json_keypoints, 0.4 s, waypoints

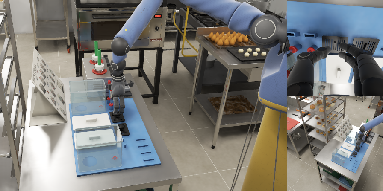R 374 -842 73, 0 0 -100, 70 72 0, 23, tips 0 -23 176, 15 22 178, -15 22 178. Base. Camera 1535 -42 1000, -75 -42 -51, -51 86 6
{"arm": {"points": [374.1, -841.3, 193.2, 358.9, -857.1, 73.3, 388.7, -826.5, 73.1], "thumb": [0.0, -23.4, 176.3], "index": [15.2, 22.1, 177.9], "middle": [-15.2, 21.6, 178.1]}, "base": [0.0, 0.0, 0.000]}

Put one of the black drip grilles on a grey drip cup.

{"arm": {"points": [373.2, -840.9, 191.7, 358.3, -857.3, 71.8, 388.0, -826.6, 71.5], "thumb": [0.0, -23.5, 176.3], "index": [15.2, 21.7, 177.8], "middle": [-15.2, 21.2, 178.3]}}
